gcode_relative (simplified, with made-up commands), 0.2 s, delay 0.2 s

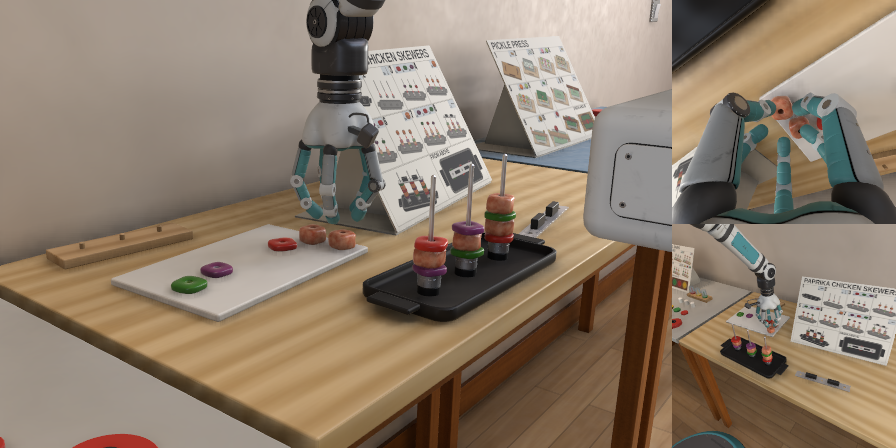R 627 -126 68, 0 0 -100, 99 11 0, 43, tips 0 -29 147, 28 -9 146, 18 24 147, -17 24 147, -28 -9 146. Base. Camera 17 628 334, 61 -74 -29, -77 -63 0

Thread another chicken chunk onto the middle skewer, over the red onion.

G91 G1 X0.3 Y-0.2 Z-2.0 A0.0 B0.0 C0.0 S43.0
